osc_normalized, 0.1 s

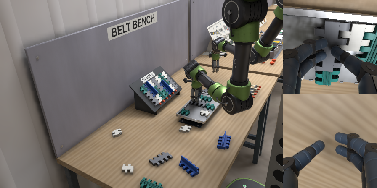R 626 -426 890, 0 -1 -100, -76 65 0, 16, tips 0 -17 145, 12 16 146, -12 16 146. L 418 49 902, 0 0 -100, 24 -97 0, 6, tips 0 10 145, 12 -13 147, -12 -12 147. Base. Camera -418 1143 1641, 70 -56 -45, -66 -75 -8

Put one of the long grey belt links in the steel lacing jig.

[0.000, 0.000, 0.000, 0.000, 0.000, 0.000, 0.74, 0.000, 0.000, 0.000, 0.000, 0.000, 0.000, 0.000, 0.000, 0.000, 0.000, 0.000, -0.008, 0.000, 0.000, 0.000, 1.00, 0.000, 0.000, 0.000, 0.000, 0.000, 0.000, 0.000, 0.000, 0.000, 0.000, 0.000, 0.000]
